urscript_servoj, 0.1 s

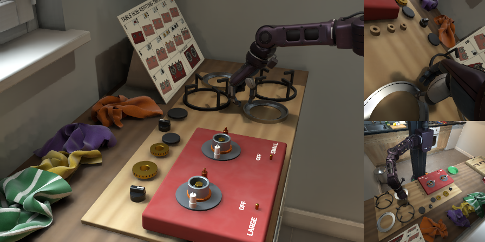R joints 85 69 -100 53 110 -56 -32, 493 -524 48, -22 -4 -97, 96 16 -23, 19, tips 13 23 104, 20 55 105, 5 55 105, -8 34 55, -18 33 50. Torso joints 586. Base. Camera 410 568 586, 21 -85 -49, -97 -24 0
servoj([1.4758, 1.2071, -1.7392, 0.9209, 1.9196, -0.9789, -0.5568])
rq_move(194)
set_thumb([0.013, 0.023, 0.104])
set_index([0.020, 0.055, 0.105])
set_middle([0.005, 0.055, 0.105])
set_ring([-0.008, 0.034, 0.055])
set_little([-0.018, 0.033, 0.050])
set_torso([0.586])
set_base([0.000, 0.000, 0.0000])

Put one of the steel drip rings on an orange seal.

servoj([1.4620, 1.2019, -1.7380, 0.9171, 1.9247, -0.9675, -0.5595])
set_index([0.020, 0.056, 0.105])
set_base([0.000, 0.000, 0.0003])
